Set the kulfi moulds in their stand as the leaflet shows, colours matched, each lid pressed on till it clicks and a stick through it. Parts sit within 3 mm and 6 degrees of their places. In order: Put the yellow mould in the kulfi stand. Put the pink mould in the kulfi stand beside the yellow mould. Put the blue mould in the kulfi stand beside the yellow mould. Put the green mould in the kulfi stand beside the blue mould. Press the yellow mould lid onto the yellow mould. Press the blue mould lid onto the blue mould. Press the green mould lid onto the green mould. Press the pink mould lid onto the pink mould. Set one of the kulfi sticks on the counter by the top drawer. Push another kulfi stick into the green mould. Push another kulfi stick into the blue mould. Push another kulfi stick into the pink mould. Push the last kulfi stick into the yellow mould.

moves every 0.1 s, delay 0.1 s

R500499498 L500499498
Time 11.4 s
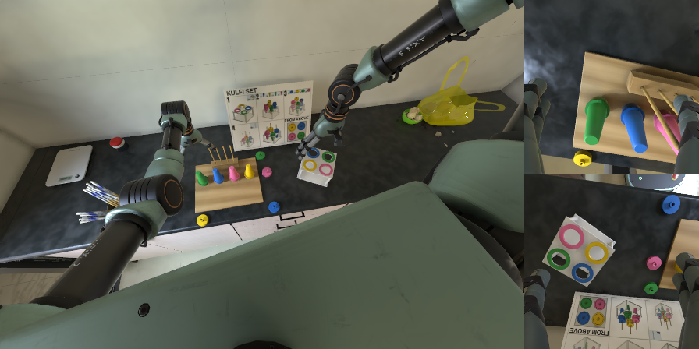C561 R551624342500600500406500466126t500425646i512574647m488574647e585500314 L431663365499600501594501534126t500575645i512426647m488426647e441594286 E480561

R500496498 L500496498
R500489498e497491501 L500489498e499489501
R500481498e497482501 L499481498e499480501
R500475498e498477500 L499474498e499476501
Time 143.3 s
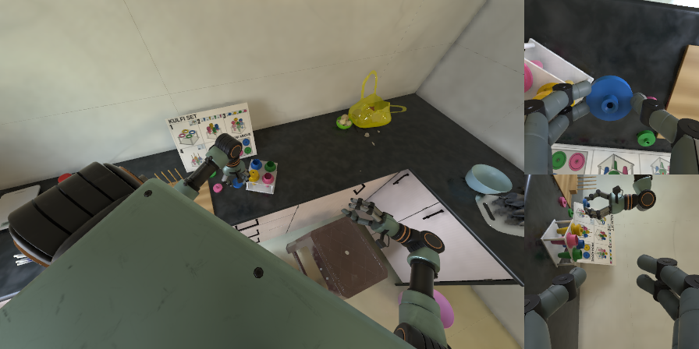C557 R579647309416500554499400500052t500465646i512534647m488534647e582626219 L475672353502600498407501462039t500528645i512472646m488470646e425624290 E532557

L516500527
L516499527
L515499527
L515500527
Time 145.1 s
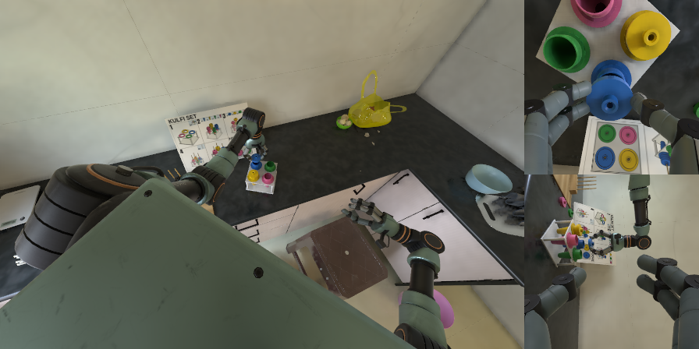C557 R579647309416500554499400500052t500465646i512534647m488534647e582626218 L494672388502600499407501462039t500528645i512472646m488470646e459617316 E532557

L499504499
L500505499
L500504499500501500500
L499504499499501500500
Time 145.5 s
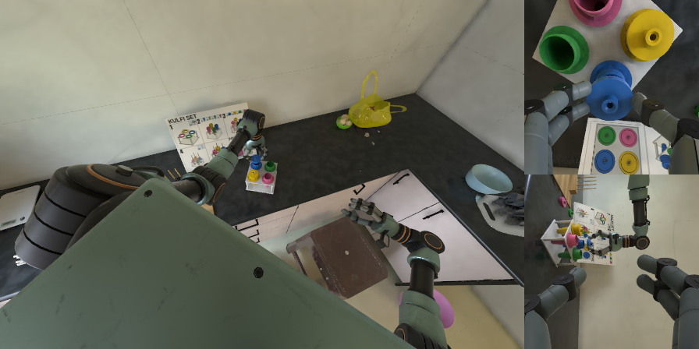C557 R579647309416500554499400500052t500465646i512534647m488534647e582626218 L494675388501600499407501462039t500528645i512472646m488470646e459617316 E532557

L499504499
L500504500
L500504499
L499504499
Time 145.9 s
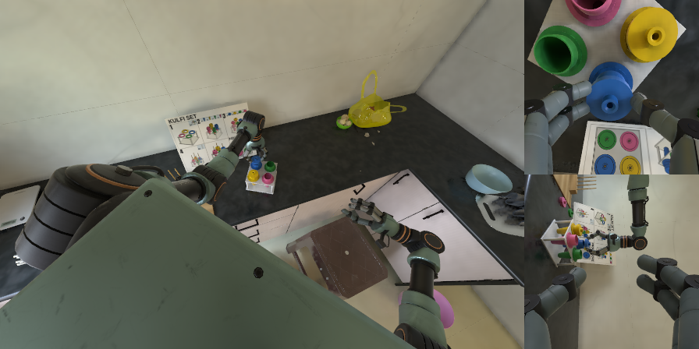C557 R579647309416500554499400500052t500465646i512534647m488534647e582626218 L494677388501600497407500463039t500528645i512472646m488470646e460616316 E532557

L499504499
L500504499
L500503499
L499502499
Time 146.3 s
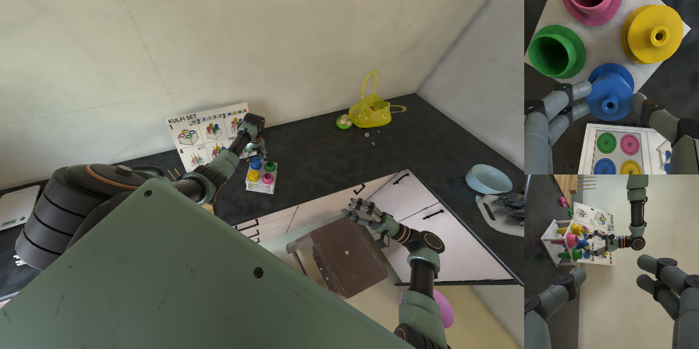C557 R579647309416500554499400500052t500465646i512534647m488534647e582626218 L494679388501600497407500463039t500528645i512472646m488470646e460616316 E532557

hold
L499500499
L499500499
L500500499
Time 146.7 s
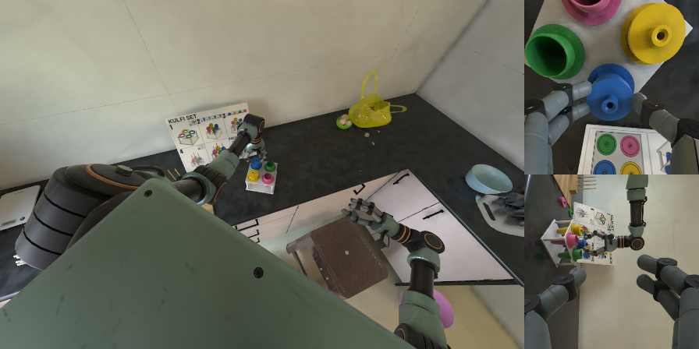C557 R579647309416500554499400500052t500465646i512534647m488534647e582626218 L494680388501600498407500463039t500528645i512472646m488470646e460616316 E532557

L500501499
hold
L499500499
L499500499
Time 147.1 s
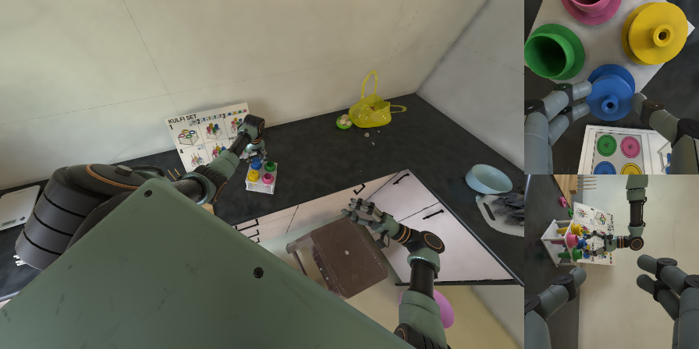C557 R579647309416500554499400500052t500465646i512534647m488534647e581626218 L494681388501600498407500463039t500528645i512472646m488470646e460616316 E532557

hold
L499500499
L500501499
L500501499
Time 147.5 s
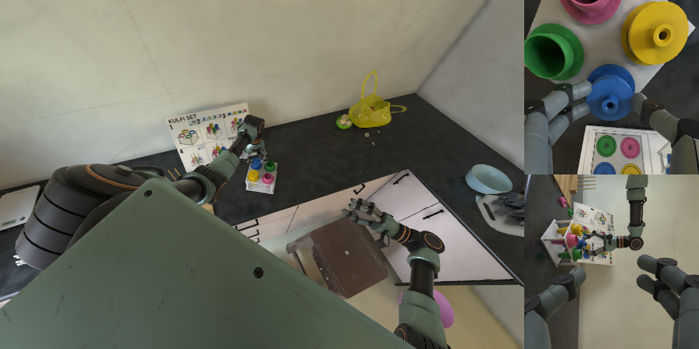C557 R579647309416500554499400500052t500465646i512534647m488534647e582626219 L494681388501600498407500463039t500528645i512472646m488470646e460616316 E532557

L500501499
hold
L500502499
hold
L499502499
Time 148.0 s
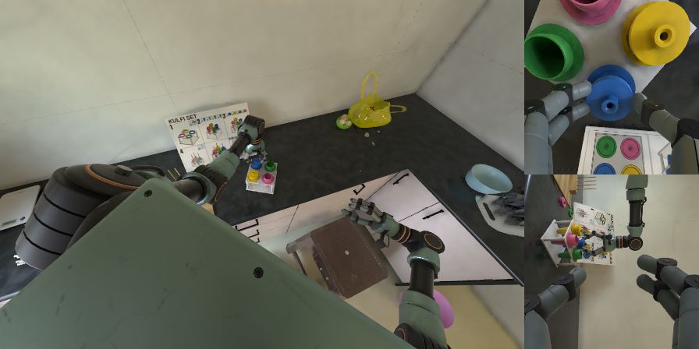C557 R579647309416500554499400500052t500465646i512534647m488534647e582626219 L494682388501600498407500463039t500528645i512472646m488470646e461616317 E532557

L499503499
hold
L500504499
hold
L499500500
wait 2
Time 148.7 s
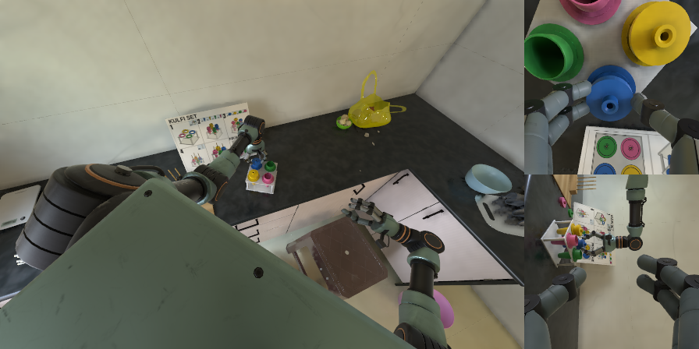C557 R579647309416500554499400500052t500465646i512534647m488534647e582626219 L494682388501600498407500463039t500528645i512472646m488470646e461616317 E532557

L499500499
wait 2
L499499499
L499498499
L499497499
hold
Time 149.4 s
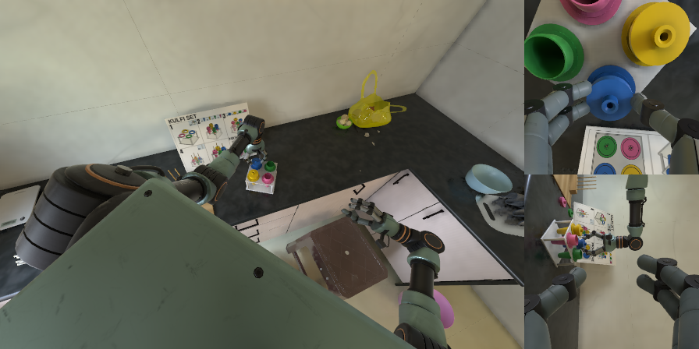C557 R579647309416500554499400500052t500465646i512534647m488534647e581626219 L494681388501600498407500463039t500528645i512472646m488470646e460616316 E532557

hold
L500498499
L500498499
hold
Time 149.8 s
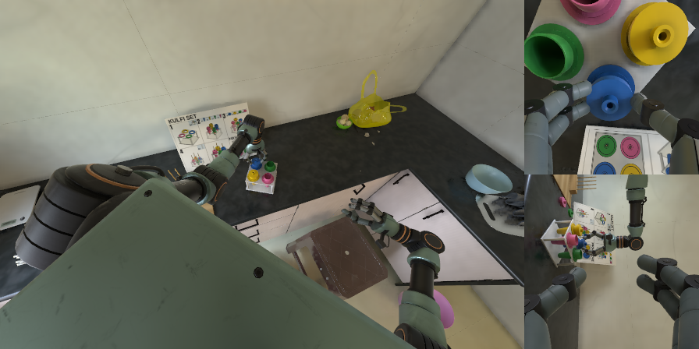C557 R579647309416500554499400500052t500465646i512534647m488534647e582626218 L494681388501600498407500463039t500528645i512472646m488470646e460616316 E532557

hold
L499500499
L499501498
hold
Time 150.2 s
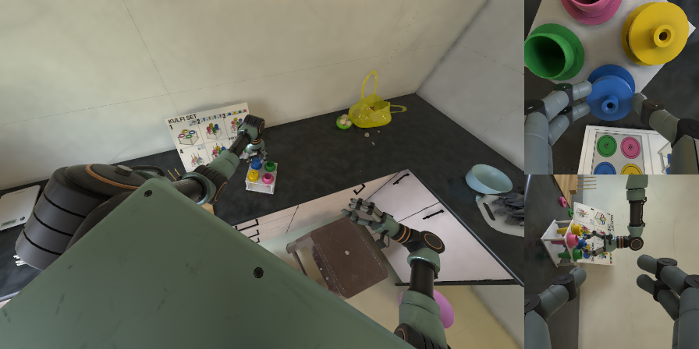C557 R579647309416500554499400500052t500465646i512534647m488534647e581626218 L494681388501600498407500463039t500528645i512472646m488470646e460616316 E532557

L500500499
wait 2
Lt500488497i500511497m500510498
Lt500496499i500504499m500504499
Lt500501500i500499500m500499500
Lt500502500i500498500m500498500
Lt500503500i500497500m500497500
Lt500503500i500496500m500496500
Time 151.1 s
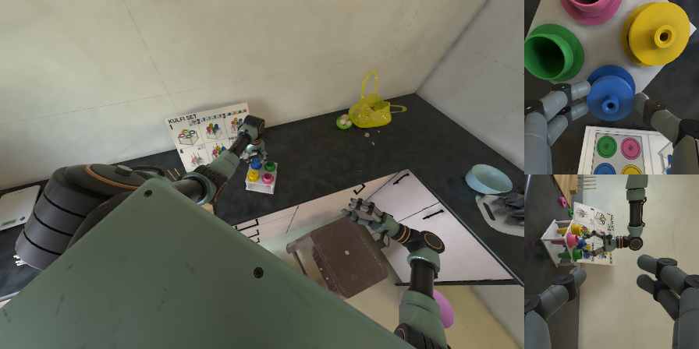C557 R579647309416500554499400500052t500465646i512534647m488534647e582626219 L494682388501600498407500463044t500530645i512471646m488468646e460616316 E532557

Lt500508500i500493500m500493500
Lt500506500m500496500
hold
hold
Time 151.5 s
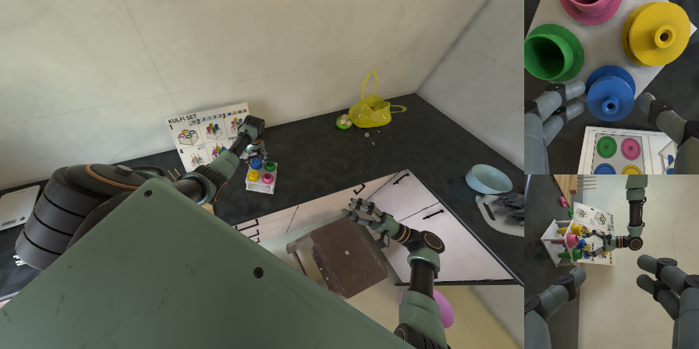C557 R579647309416500554499400500052t500465646i512534647m488534647e581626218 L494682388501600498407500463057t500537645i512464646m488463646e460616316 E532557

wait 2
L499495499
L499490499
L499486499
L498482498
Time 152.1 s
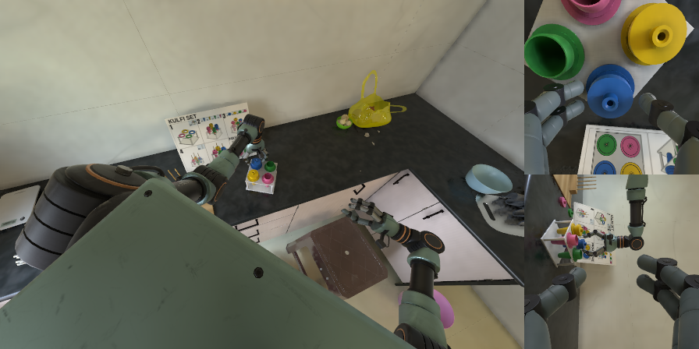C557 R579647309416500554499400500052t500465646i512534647m488534647e581626218 L494679388501600498407500463057t500538645i512464646m488463646e460616316 E532557

L493483498500501500500
L486486499500503500500
L476492499499505500500
L469496499500507500500
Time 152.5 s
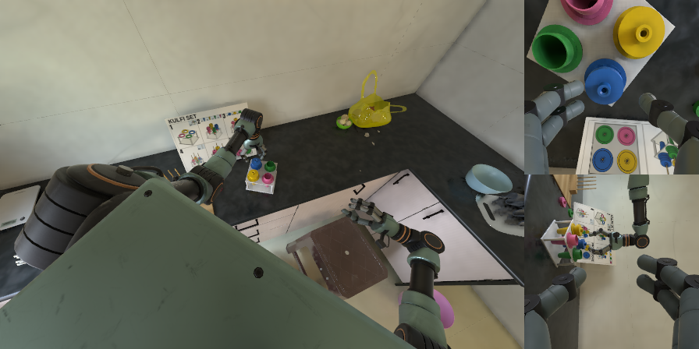C557 R579647309416500554500400500052t500465646i512534647m488534647e581626219 L491673388501600498406500465057t500538645i512463646m488463646e456617316 E532557

L467498499500507500500
L467499499500507500500
L467498498500507500500
L467498498500507500500
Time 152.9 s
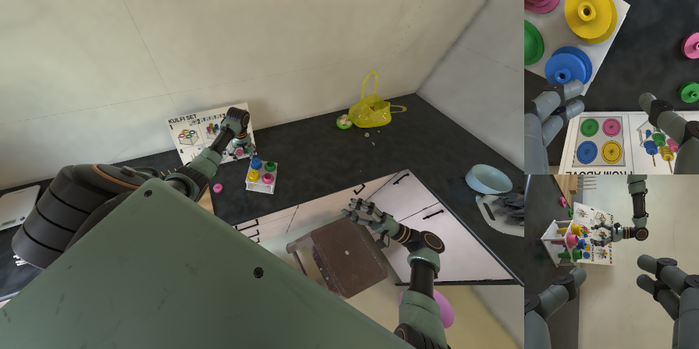C557 R579647309416500554499400500052t500465646i512534647m488534647e582626218 L477672388501600498403500475057t500538645i512463646m488463646e445617315 E532557

L467499499500507500500
L467502499500508500500
L469506499500507500500
L469510499500507500500
